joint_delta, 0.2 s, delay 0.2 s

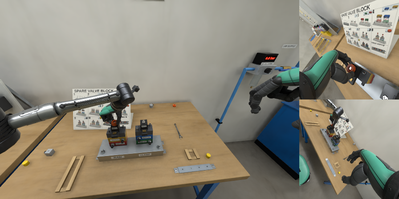R joints 131 106 -79 132 115 -95 4, 272 -328 444, -1 -1 -100, 86 50 -1, 54, tips 15 13 124, 24 81 125, 6 81 125, -10 40 66, -21 39 60. L joints 90 26 -90 91 55 -108 119, 534 119 223, 1 0 -100, -53 -85 -1, 23, tips 15 -29 123, 24 -67 125, 5 -67 125, -10 -41 57, -21 -41 52. Torso joints 321. Base. Camera 115 -10 601, 85 -10 -52, -11 -99 1

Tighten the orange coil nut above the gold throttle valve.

R499499499500499501500501t500500500r500500499l500500500 L515561476578471599375485t504468486i497519494m500518493r499499499l500500500 B500500500
